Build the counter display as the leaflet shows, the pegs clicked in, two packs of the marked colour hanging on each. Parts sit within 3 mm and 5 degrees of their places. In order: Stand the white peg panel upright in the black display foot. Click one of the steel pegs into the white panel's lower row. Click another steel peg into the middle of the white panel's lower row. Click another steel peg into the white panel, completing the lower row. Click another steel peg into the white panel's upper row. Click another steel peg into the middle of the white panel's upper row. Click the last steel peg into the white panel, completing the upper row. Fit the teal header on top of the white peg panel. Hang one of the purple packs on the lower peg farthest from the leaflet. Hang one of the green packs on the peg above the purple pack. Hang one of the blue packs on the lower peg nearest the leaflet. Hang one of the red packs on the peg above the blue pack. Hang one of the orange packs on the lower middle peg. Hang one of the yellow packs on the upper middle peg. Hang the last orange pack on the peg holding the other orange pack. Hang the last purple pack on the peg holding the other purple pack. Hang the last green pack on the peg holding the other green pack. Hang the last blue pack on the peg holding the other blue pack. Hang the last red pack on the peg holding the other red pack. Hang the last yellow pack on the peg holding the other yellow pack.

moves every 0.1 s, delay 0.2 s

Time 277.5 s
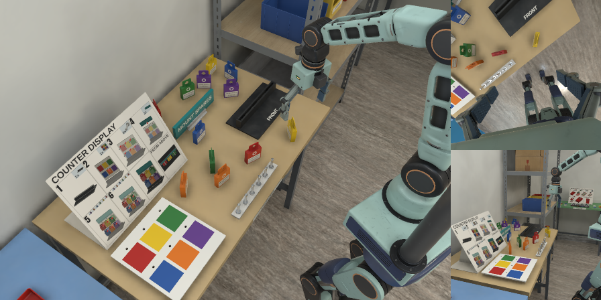C552 R560730474500600500583500555138e611620416

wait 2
B501503502
B501507504
B502510505
B502513506
B503516508
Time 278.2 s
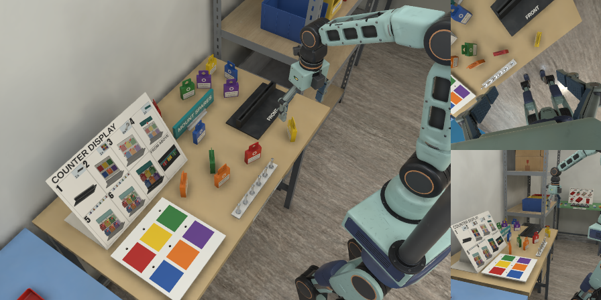C552 R557730472500600500583500556138e609620415

B504519510
B504521512
B504523513
B505526515
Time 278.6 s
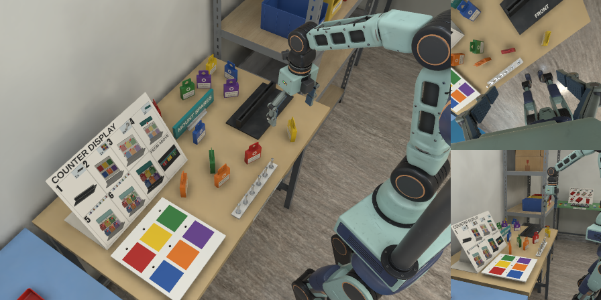C552 R548730467500600500581500559138e601620411

B505529516
B505531516
B506533517
B506535519
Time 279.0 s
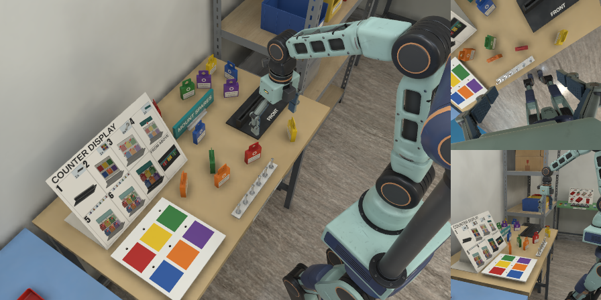C552 R533730458500600500578500562138e589620404

B506536520
B507537520
B507538520
B507539521
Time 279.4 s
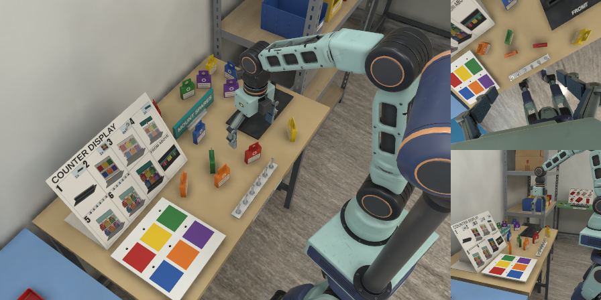C552 R517730447500600500575500566138e578620398

B507539521
B507539521
B507540522
B507539521
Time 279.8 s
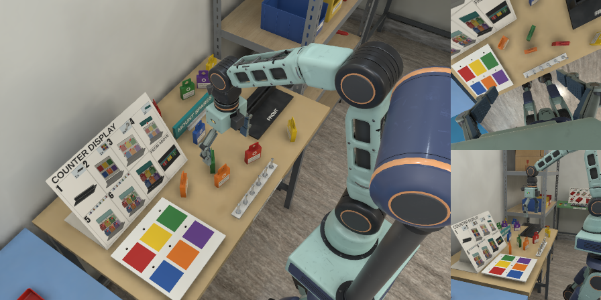C552 R498730433500600500570500571138e562620387

B506538521
B506538520
B506537520
B507535519
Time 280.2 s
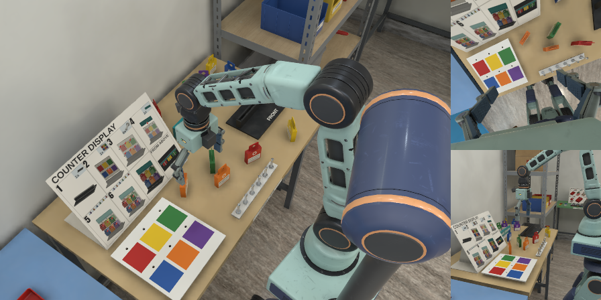C552 R478730415500600500565500576138e543620373

B506533518
B506532517
B505531517
B505528516
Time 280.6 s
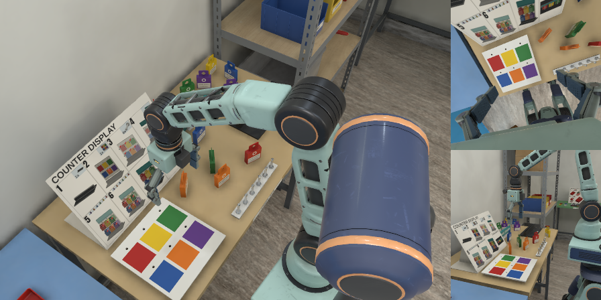C552 R464730400500600500561500579138e531620362

B505525514
B505523512
B504520511
B503517509
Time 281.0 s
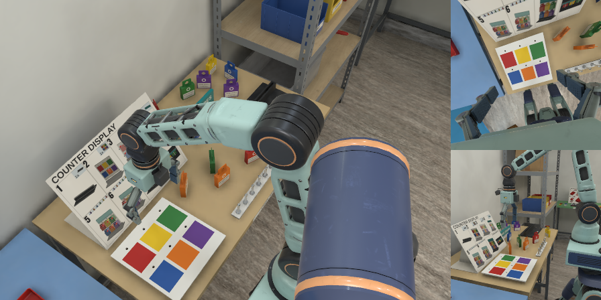C552 R453730388500600500557500582138e521620353

B502514507
B502512506
B502509505
B501505503
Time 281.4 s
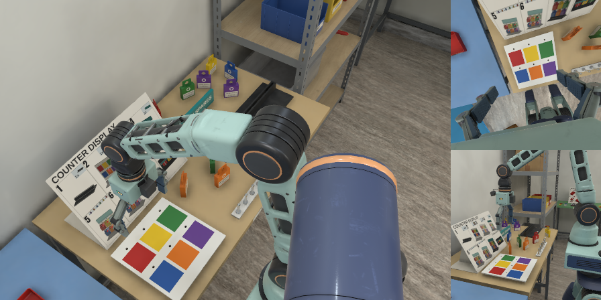C552 R447730381500600500555500583138e516620347

hold
hold
hold
hold
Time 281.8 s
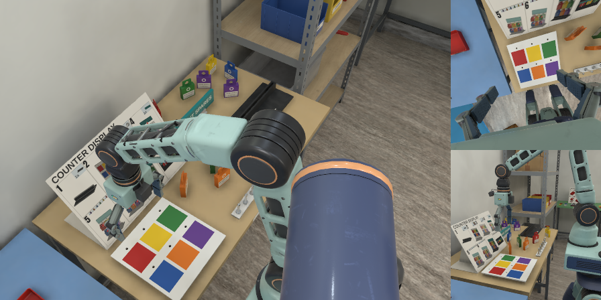C552 R446730380500600500555500584138e515620346

hold
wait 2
R493503498499495499500
R485505496498489497460
R479508494497485496460
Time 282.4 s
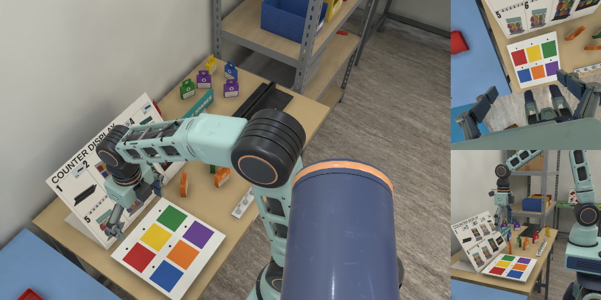C552 R445731379500600500553500585138e514620347

R477509493497482496460
R477510493497481495460
R478511493497482495460
R481512493497482496460
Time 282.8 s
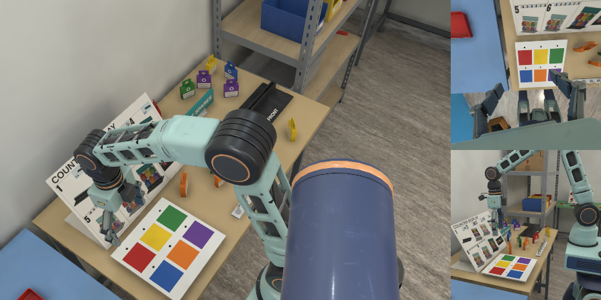C552 R435734377508600497529501596101e502625351

R484513494497482496460
R486514495497482496460
R488515496496482496460
R491516496496482495473
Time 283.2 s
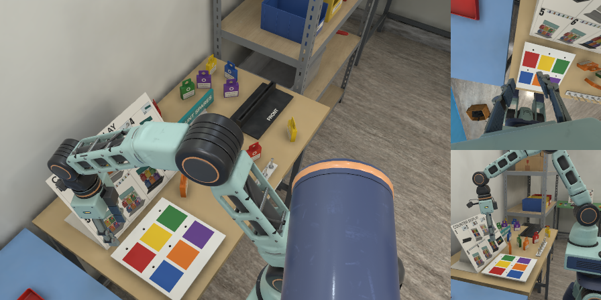C552 R428740374516599495502504600042e490631354

R494517497497482495500
R496519497497482495500
R498520498497482495500
R499521499497482495500
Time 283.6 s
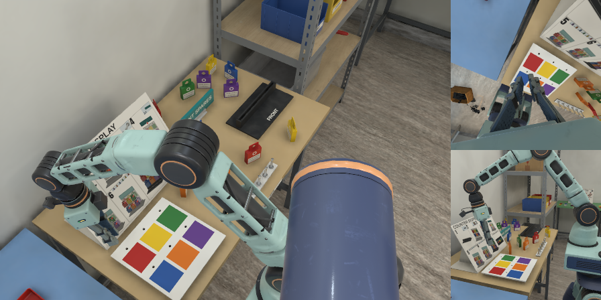C552 R425746373524597496479510597015e484637357

R500521498497482495500
R500521498497482496500
R500521498496482495500
R500521498496482495500
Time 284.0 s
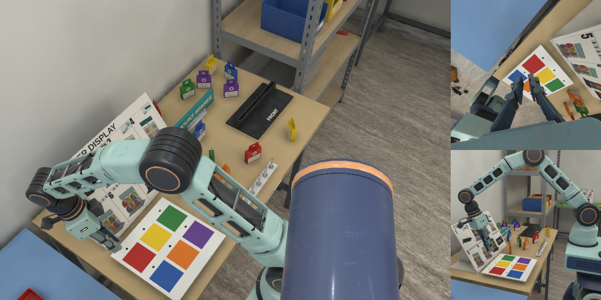C552 R425756372534594500452518586016e474645359

R500521499497482495500
R501520498497482495500
R501519497497482494500
R500518498497483494500
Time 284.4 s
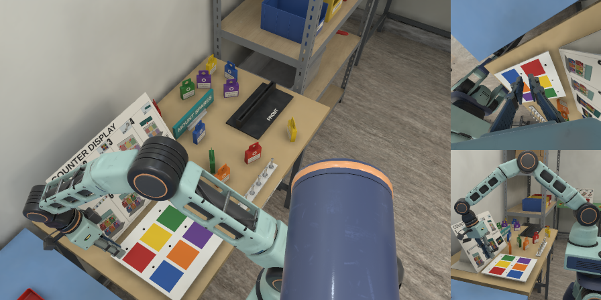C552 R425765371541591505432527568016e468653360

R500517498497483493500
R500515497498483492500
R500513496498483492500
R500511496498483491500
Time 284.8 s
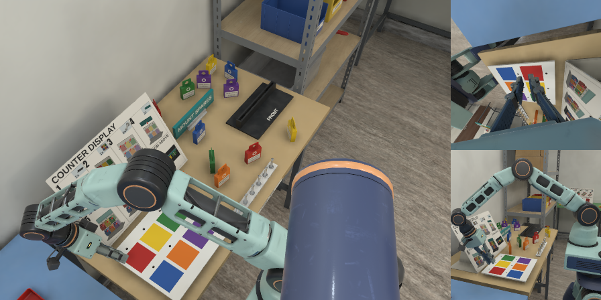C552 R425772371548587512421537550015e463660359

R500510497498484490500
R500509495499485489500
R500507495500485488500
R500506495500485488500
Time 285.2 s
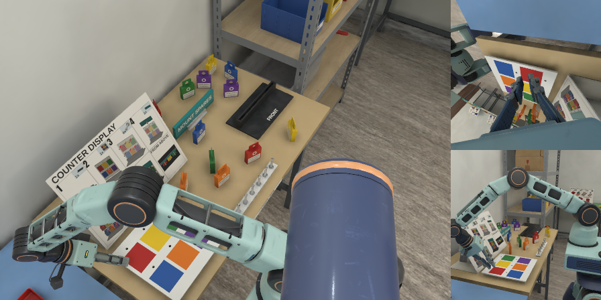C552 R424777369556580522418550529016e457669355

R500505496499485488500
R500505496499485488500
R500505495500485488500
R500505495500485488500
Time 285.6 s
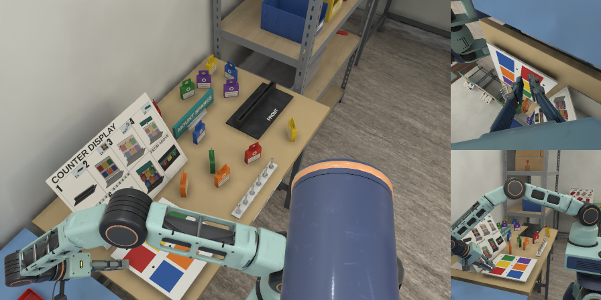C552 R424779367564568537426566508016e451682348

R500505495500485488500
R499504495500485488500
R499504495500485487500
R499505496500485488500
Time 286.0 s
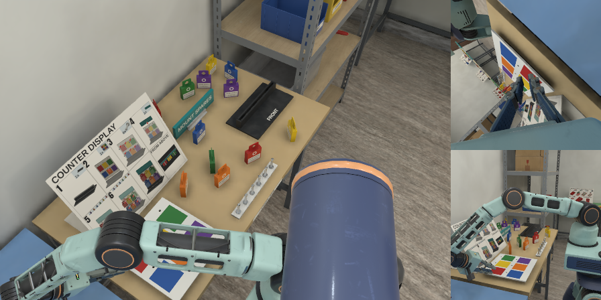C552 R424781365565557549437577494016e448689342

R500505496500485488500
R500505495500485488500
R499505495500486488500
R499505495499486488500
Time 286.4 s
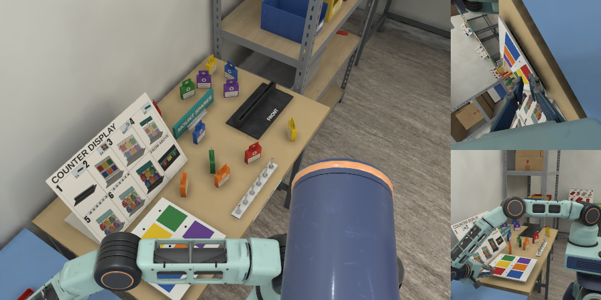C552 R424783362561544566458589480016e447698333

R499504495499486489500
R499503496500488491500
R499503498500492493500
R500502499500496496500
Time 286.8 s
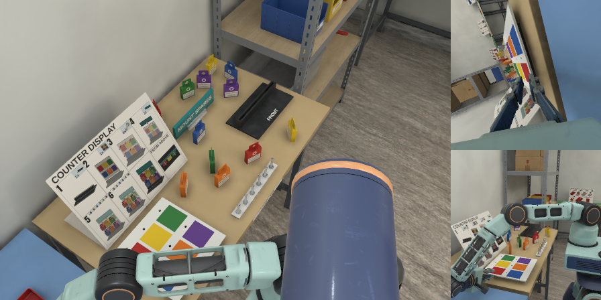C552 R423785360554534577478594474016e447702327

hold
hold
hold
hold
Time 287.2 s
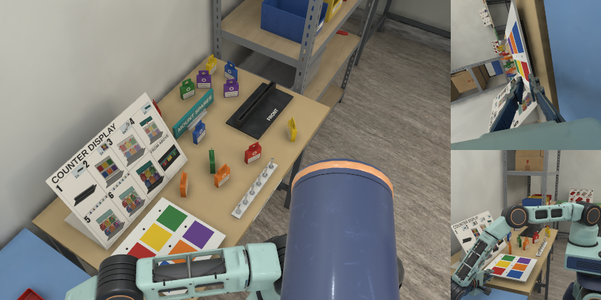C552 R423785360552532579482595473016e447704325

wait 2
R503509506
R506517511
R508517514
R508512513
R508506512
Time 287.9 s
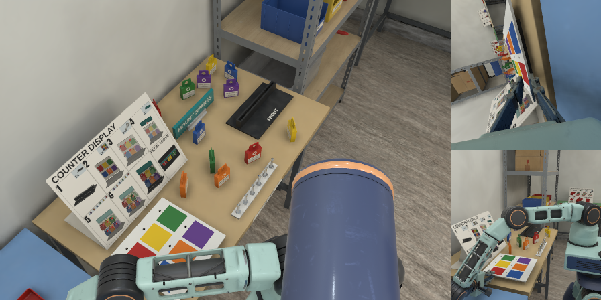C552 R424789362552532579482595473016e447705327

R508501511
R505496508502500499500
R503492505504500498500
R501489502506500496500
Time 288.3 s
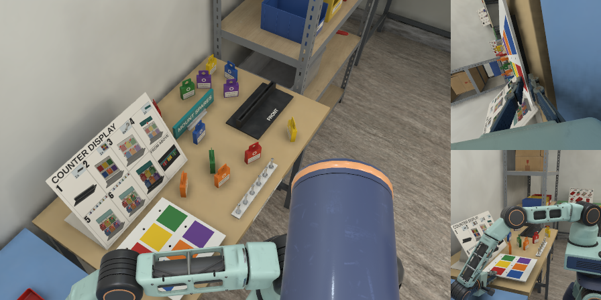C552 R428792368552532579482595474016e447704330

R501487501507500495500
R501488500508500495500
R500489500507499496500e501508490
R500493500e500504491
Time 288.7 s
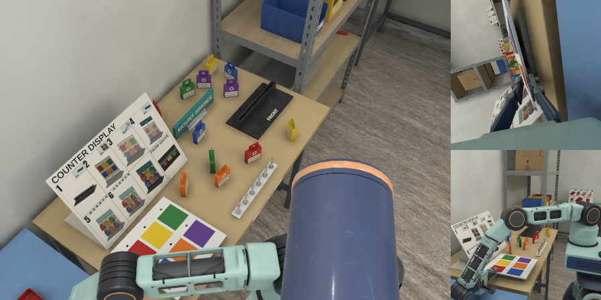C552 R429788369554523581487597481016e447707328

R500497500501500499500
hold
R500501500500500500484
hold
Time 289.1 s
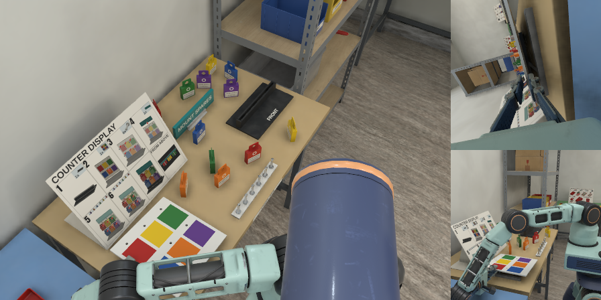C552 R429785369554516583491599487016e447709325

hold
hold
hold
hold
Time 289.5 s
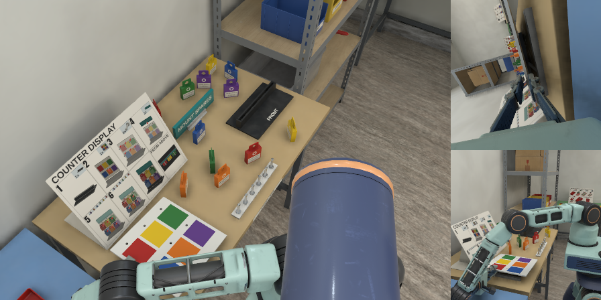C552 R429785369554516583491599487015e447709325

hold
hold
hold
hold
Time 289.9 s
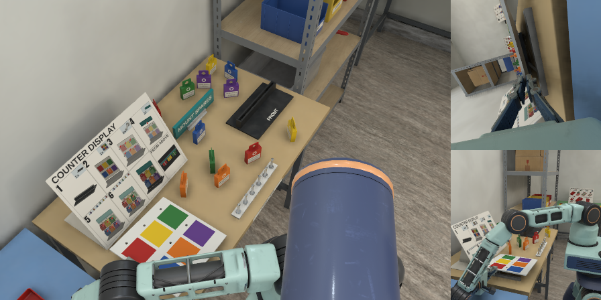C552 R429785369554516583490599487005e447708325

R502485502501500501500
R505470505502501503500e502467491
R509460510505502507500e505455493
R513456513508502510500
R516453517509502512500
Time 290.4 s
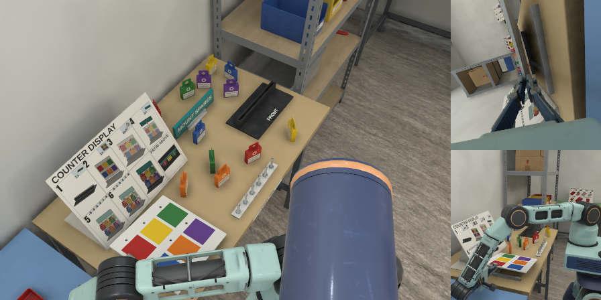C552 R430777371554517583486598489005e448696323

R518452519510503514500
R518452520511503514500
R518453521511503514500
R518456522511504514500
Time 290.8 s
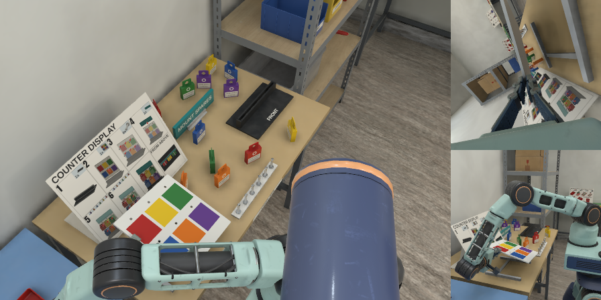C552 R437757378552518584465594501005e454672325

R518458523512504514500
R518461524512503514500
R518464524512503514500
R518466526512503514500
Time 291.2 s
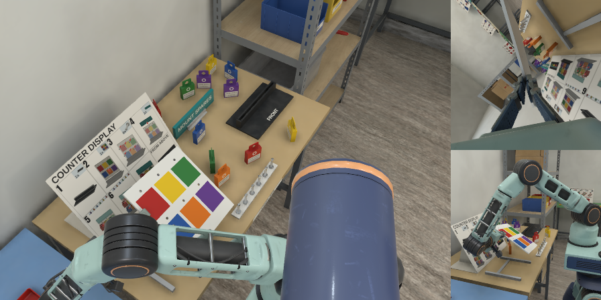C552 R444741387552518584447584515005e461659326

R518469527512504513500
R517473529513504513500
R518476530513503513500
R520480532513503513500
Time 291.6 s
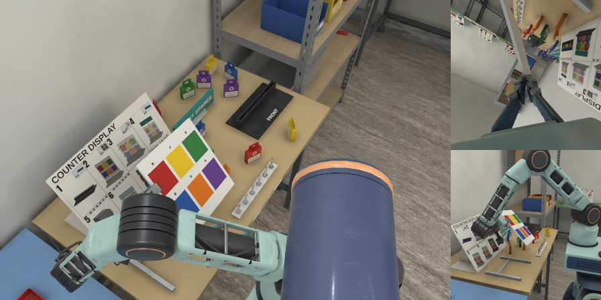C552 R453725400552515584430564532005e471646330

R521485534513503513500
R523491537513503513500
R524496539513502513500
R526502541513502512500
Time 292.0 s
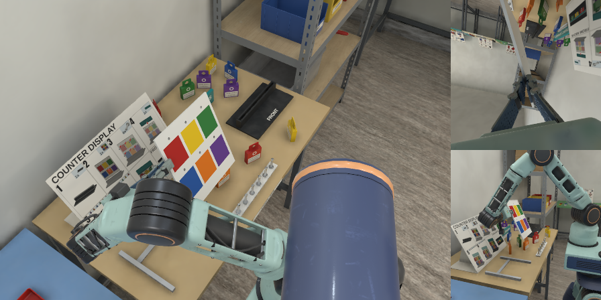C552 R462718414553510584420541545005e474642334

R528507543513503512500
R527512542513502511500
R525514540512502510500
R520513532510501507500
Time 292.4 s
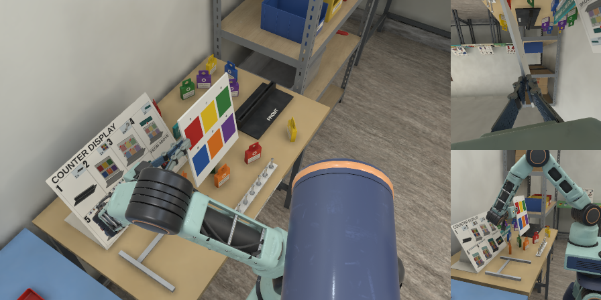C552 R473719432554505584417515553005e471646340

R514509522506501505500
R507505511503500502500
hold
hold
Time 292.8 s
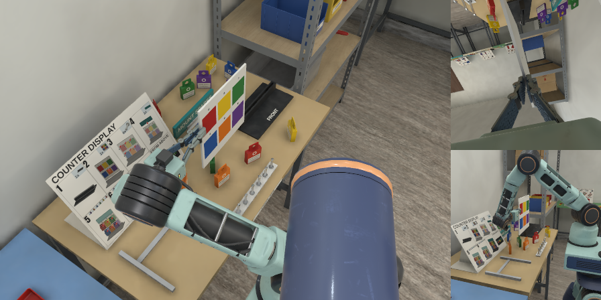C552 R481724445556501583417500556005e466651345

hold
R500499500502500499500
B500498500
B501494500
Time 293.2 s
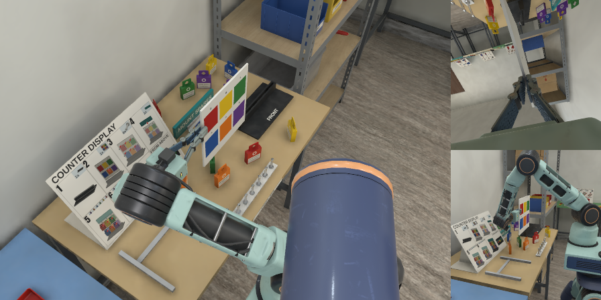C552 R481725445555501583417500555005e466651345

B502490500
B502486500
B502482500
B503478500
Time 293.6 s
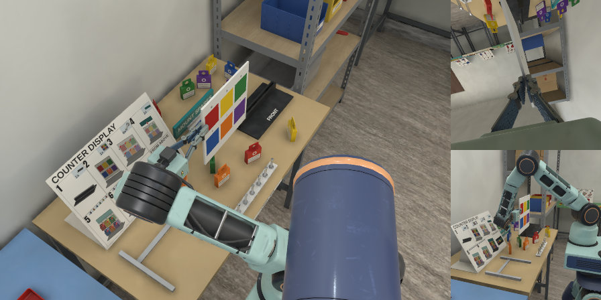C552 R482724448555500583417500555005e468652349

B504475500
B504472500
B505469500
R501500500 B505467500
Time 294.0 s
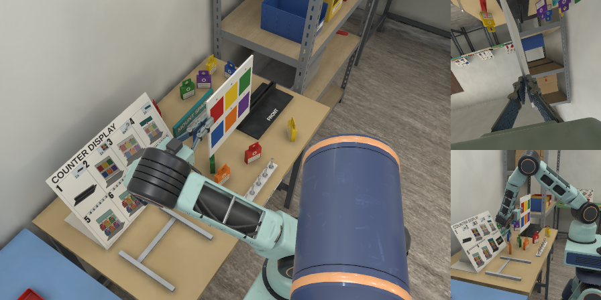C552 R487724457555500583417500555005e472652359

B505465500
B505463500
B505463500
B506462500
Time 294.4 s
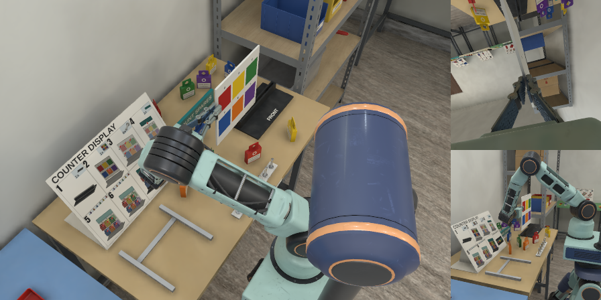C552 R493725470555500583417500555005e478652372

B506462500
B506462500
B505463500
B505464500
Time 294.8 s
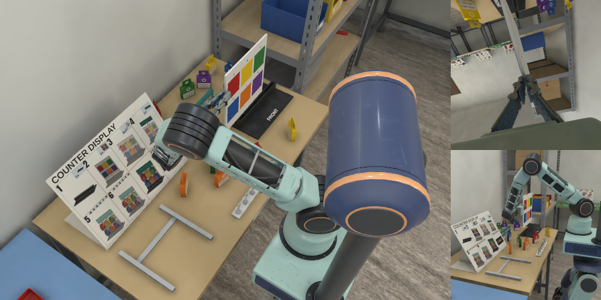C552 R499725484555500583417500555005e484652384

B505466500
B505468500
B504471500
B504474500
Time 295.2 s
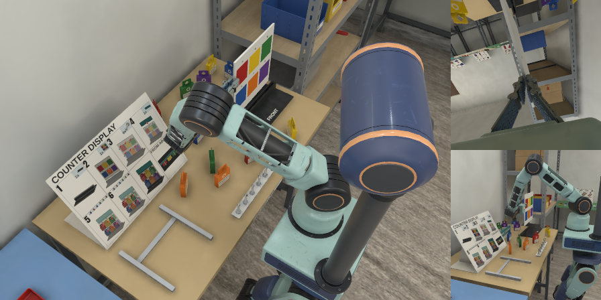C552 R507725500555500583417500555005e492652402

B503477500
B503480500
B502484500
B502487500
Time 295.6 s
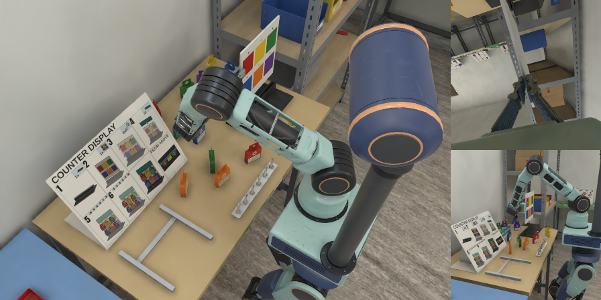C552 R511725509555500583417500555005e496652409

B501491500
hold
hold
hold
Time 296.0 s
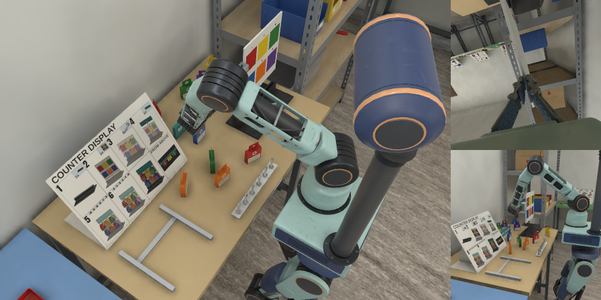C552 R514725515555500583417500555005e498652415

hold
hold
hold
hold
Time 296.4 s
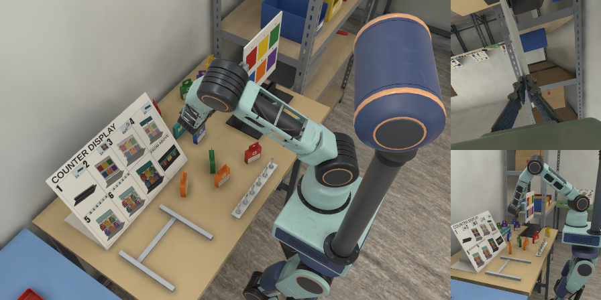C552 R514725514555500583417500555005e498652414

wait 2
R498515497502500499500
R497530495503501498500
R495538494504501498500
R496537495503500498500
R499528496
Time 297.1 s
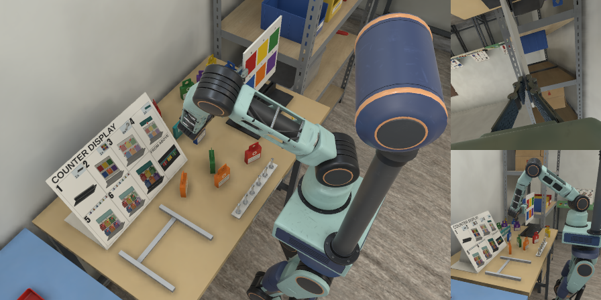C552 R513733513556496583417499556005e491663415

R500520498
R500513500499500501500
R500512501498500502500
R500516502496500503500
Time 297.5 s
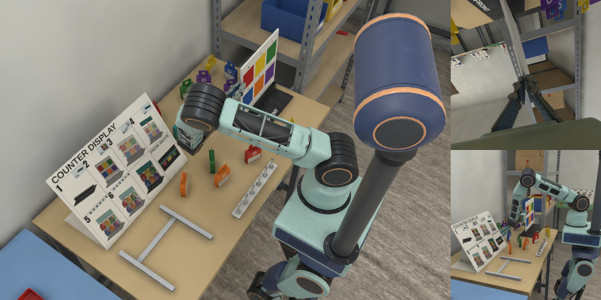C552 R512743512556494583417499556005e487670416

R501520504494500503500
R500527503
R499530501495499503500
R499526501
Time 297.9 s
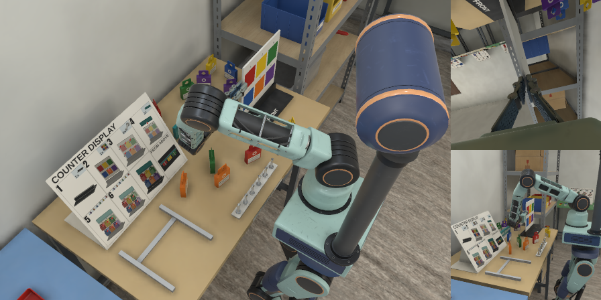C552 R513745513557495582418499557006e486672418

hold
hold
hold
R499489498
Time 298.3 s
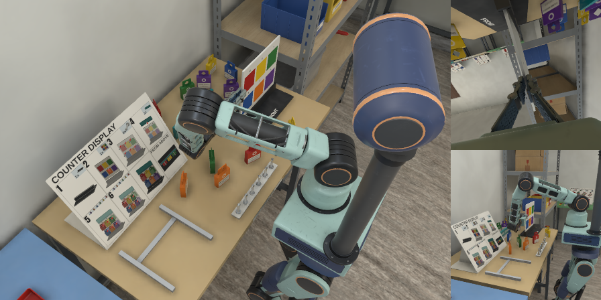C552 R513752514556500583417499556005e486674419

R499480499
R499476499499500500500
R499477499
R500477500
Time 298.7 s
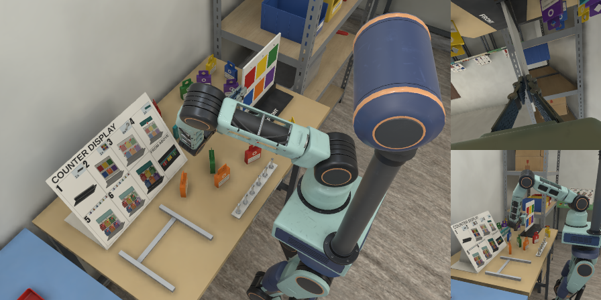C552 R513747513556500583417499556005e488668418

R501481500
R500489500
R499496499502500499500
hold
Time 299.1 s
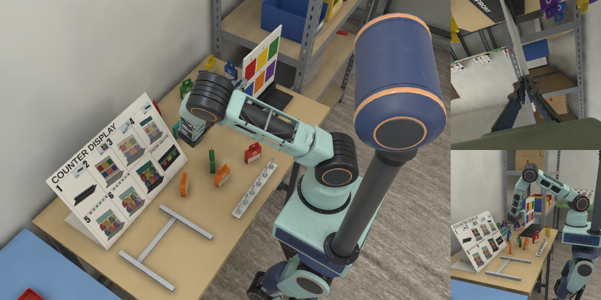C552 R513739513556502583417499556005e492661416

R500500500
hold
hold
hold
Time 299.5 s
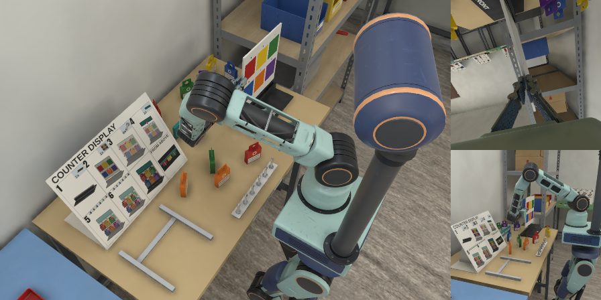C552 R513738513556501583417499556005e491662416

hold
R499510496503500498500
R498521493505500496500
R497522495
R499517498501499499500
